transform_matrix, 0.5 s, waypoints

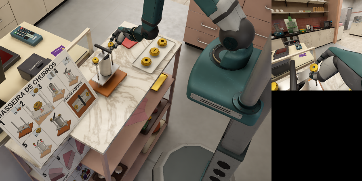R 588 3 211, 49 49 -72, 67 -74 -4, 16, tips 15 24 124, 15 66 125, 6 43 74. Base. Camera -27 812 1135, 32 -53 -78, -86 -51 0
matrix: 0.550 0.674 0.493 0.588 0.463 -0.738 0.492 0.003 0.695 -0.042 -0.718 0.211; gripper: 0.016; thumb: 0.015 0.024 0.124; index: 0.015 0.066 0.125; middle: 0.006 0.043 0.074
base: 0.000 0.000 0.000

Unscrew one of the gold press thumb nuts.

matrix: 0.550 0.675 0.493 0.587 0.463 -0.737 0.492 0.003 0.695 -0.042 -0.718 0.211; gripper: 0.000; thumb: 0.017 0.044 0.120; index: 0.018 0.048 0.120; middle: 0.006 0.044 0.068
